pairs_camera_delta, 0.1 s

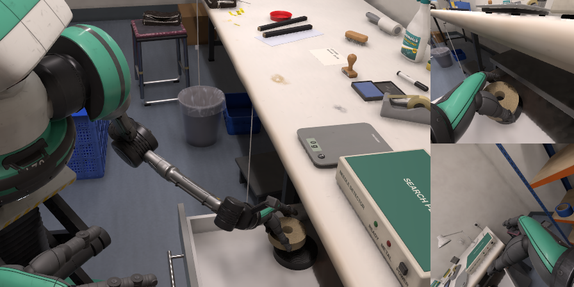R -118 139 555, 72 -26 65, 69 39 -61, 96, tips 15 -12 123, 21 106 124, 4 106 125, -13 107 122, -28 104 102. L 193 233 1192, 62 71 33, -27 59 -76, 96, tips 16 -3 127, 23 -117 119, 0 -113 125, -9 -38 59, -17 -27 73. Camera 958, 1 -83 -56

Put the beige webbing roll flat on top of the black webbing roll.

R: position x=+0 y=+0 z=+0 rotation rx=+0.0 ry=+0.0 rz=-0.1 | L: position x=+5 y=+6 z=+6 rotation rx=-0.1 ry=+0.0 rz=+0.0 grip=-15 thumb thumb_x=-1 thumb_y=-13 thumb_z=+1 index index_x=+0 index_y=+0 index_z=+0 middle middle_x=+2 middle_y=+15 middle_z=+3 ring ring_x=+0 ring_y=+0 ring_z=+0 little little_x=+1 little_y=+0 little_z=-1
